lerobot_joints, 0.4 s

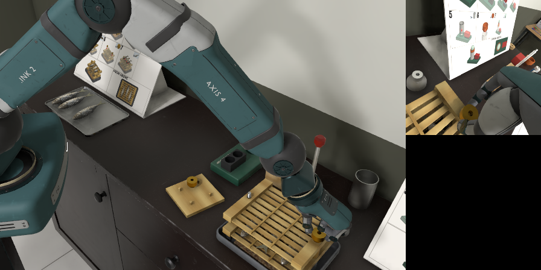R joints 15 41 99 9 21, 654 -136 963, 0 23 -97, 84 -53 -13, 13, tips 15 28 124, 16 66 125, 7 45 64. Torso joints 708. Base. Camera 343 -625 1597, 12 79 -60, 99 -15 1
{"j1.pos": 15.4, "j2.pos": 41.0, "j3.pos": 98.6, "j4.pos": 8.9, "j5.pos": 21.4, "grip.pos": 13, "thumb_x.pos": 15.2, "thumb_y.pos": 27.9, "thumb_z.pos": 124.0, "index_x.pos": 15.6, "index_y.pos": 66.2, "index_z.pos": 125.4, "middle_x.pos": 6.7, "middle_y.pos": 44.8, "middle_z.pos": 63.7, "t1.pos": 708.2, "forward.pos": 0.0, "left.pos": 0.0, "turn_left.pos": 0.0}

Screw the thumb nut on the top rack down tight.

{"j1.pos": 15.9, "j2.pos": 40.0, "j3.pos": 102.3, "j4.pos": 3.6, "j5.pos": 33.4, "grip.pos": 0, "thumb_x.pos": 16.8, "thumb_y.pos": 35.0, "thumb_z.pos": 122.2, "index_x.pos": 16.6, "index_y.pos": 58.3, "index_z.pos": 123.0, "middle_x.pos": 6.7, "middle_y.pos": 44.8, "middle_z.pos": 63.9, "t1.pos": 708.2, "forward.pos": -0.1, "left.pos": 0.0, "turn_left.pos": 0.0}
